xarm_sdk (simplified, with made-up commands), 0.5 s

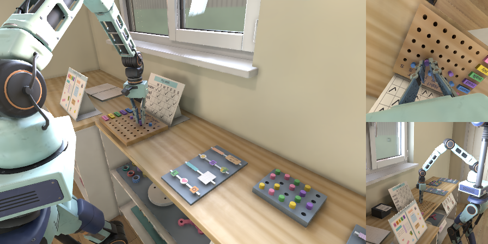R 346 424 819, 0 1 -100, -89 46 0, 14. Base. Camera 204 -481 1281, 33 82 -48, 92 -38 -2
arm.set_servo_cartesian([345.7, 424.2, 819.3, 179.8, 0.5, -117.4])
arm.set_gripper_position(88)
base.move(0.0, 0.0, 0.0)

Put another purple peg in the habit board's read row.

arm.set_servo_cartesian([345.5, 424.0, 803.2, 179.8, 0.6, -117.4])
arm.set_gripper_position(51)
base.move(-0.1, 0.0, 0.0)
